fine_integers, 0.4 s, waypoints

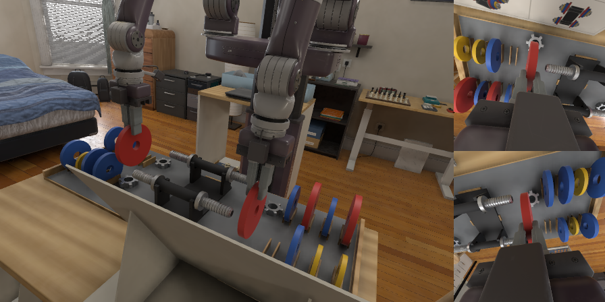R 494 -187 183, -1 0 -100, 0 -100 0, 14. L 535 190 158, 7 0 -100, 0 -100 0, 14. Base. Camera 979 330 455, -81 -39 -43, -47 88 9
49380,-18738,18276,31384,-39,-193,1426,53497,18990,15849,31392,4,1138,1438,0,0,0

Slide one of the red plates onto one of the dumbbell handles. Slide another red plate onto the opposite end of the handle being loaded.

53318,-15797,13415,31401,-40,1116,0,53157,15232,13419,31379,-4,1171,0,10,-17,-1
